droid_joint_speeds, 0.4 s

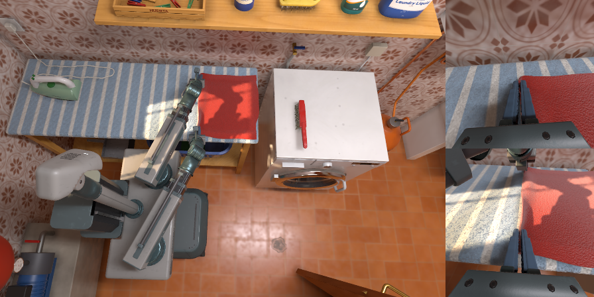R joints -65 26 38 31 -47 143, 230 438 26, -6 78 -63, 100 2 -6, 5. L joints 68 18 16 -20 -42 -149, 224 760 26, 6 78 -62, 100 -3 6, 4. Torso joints 526. Camera 348 -144 1400, 1 33 -95, 100 3 2

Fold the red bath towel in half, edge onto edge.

[-0.10, -0.010, -0.010, -0.03, 0.02, 0.09, 1.00, 0.17, -0.011, -0.011, 0.24, 0.06, -0.26, 1.00, 0.000]
